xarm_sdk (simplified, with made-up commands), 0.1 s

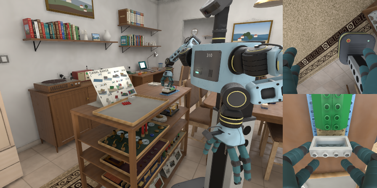R 6 -653 85, 21 16 -97, -54 84 2, 59, tips 19 -36 131, 19 39 131, -19 29 131, -19 -28 131. L 282 343 69, 0 0 -100, 0 -100 0, 112, tips 19 66 131, 19 -66 131, -19 -66 131, -19 66 131. Base. Camera 655 675 421, -28 -92 -27, -96 29 -2
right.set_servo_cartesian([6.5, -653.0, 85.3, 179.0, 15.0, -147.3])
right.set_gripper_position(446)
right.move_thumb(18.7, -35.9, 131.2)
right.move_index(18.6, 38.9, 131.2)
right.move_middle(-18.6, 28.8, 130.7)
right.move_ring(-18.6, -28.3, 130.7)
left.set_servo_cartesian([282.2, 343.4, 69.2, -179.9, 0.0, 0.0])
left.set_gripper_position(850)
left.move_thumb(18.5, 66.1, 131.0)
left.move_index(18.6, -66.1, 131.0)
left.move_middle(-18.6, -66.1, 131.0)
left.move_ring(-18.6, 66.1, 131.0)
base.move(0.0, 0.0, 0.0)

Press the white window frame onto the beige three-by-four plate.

right.set_servo_cartesian([6.7, -653.3, 74.4, 179.0, 14.7, -147.3])
right.set_gripper_position(334)
right.move_thumb(18.7, -27.3, 130.4)
right.move_index(18.6, 25.9, 130.2)
right.move_middle(-18.6, 25.2, 129.7)
right.move_ring(-18.6, -24.7, 129.7)
left.set_servo_cartesian([282.2, 343.7, 69.1, -179.9, 0.0, 0.0])
